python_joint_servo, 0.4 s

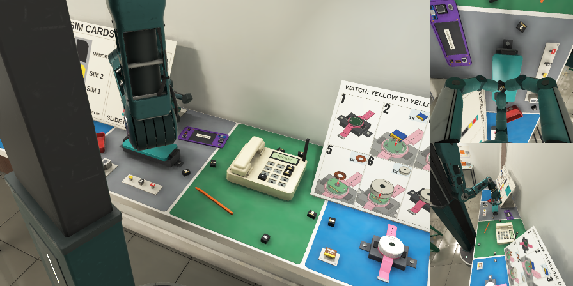R joints -66 -12 113 -37 -87 -110, 241 201 96, -1 1 -100, -99 11 1, 16, tips 0 -16 136, 14 8 137, -15 9 137. Torso joints 841. Base. Camera -268 -554 734, 55 57 -61, 72 -69 0
arm.servo_j([-1.151, -0.210, 1.964, -0.649, -1.516, -1.916])
arm.gripper.move(0.016)
arm.move_thumb(0.000, -0.016, 0.136)
arm.move_index(0.014, 0.008, 0.137)
arm.move_middle(-0.015, 0.009, 0.137)
torso.move(0.841)
base.move(0.000, 0.000, 0.000)

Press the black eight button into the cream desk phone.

arm.servo_j([-0.628, -0.280, 2.009, -0.631, -1.435, -2.003])
arm.gripper.move(0.001)
arm.move_thumb(0.000, -0.013, 0.134)
arm.move_index(0.005, 0.003, 0.130)
arm.move_middle(-0.006, 0.004, 0.130)
